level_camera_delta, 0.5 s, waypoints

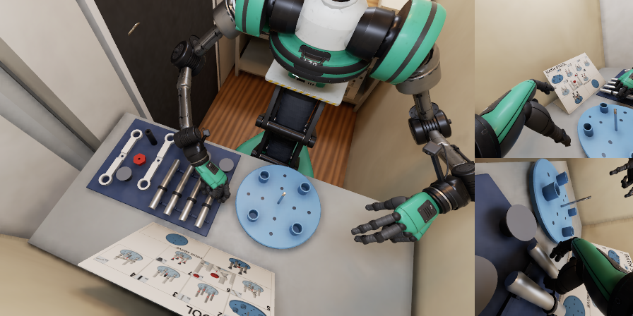R -65 770 250, -18 86 -47, 93 0 -37, 42, tips 15 19 124, 24 75 125, 6 76 125, -10 40 66, -21 39 60. L 315 559 122, -58 81 -1, 62 45 64, 96, tips 15 12 123, 24 -105 124, 6 -106 125, -10 -40 66, -22 -39 60. Base. Camera 804, 2 89 45, 100 -2 0

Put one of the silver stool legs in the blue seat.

R500500500500500500479t500512500i500489500m500487500r500500500l500500500 L500500500t500500500i500500500m500500500r500500500l500500500 B500500500
